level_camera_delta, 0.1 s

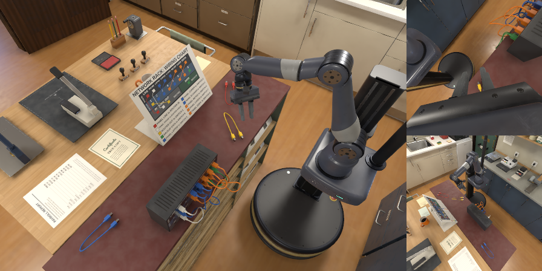R 189 912 742, 17 84 -51, -95 0 -32, 29. Base. Camera 2005, 0 82 58, 100 0 0

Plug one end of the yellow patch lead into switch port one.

R500500500500500500500 B475501500
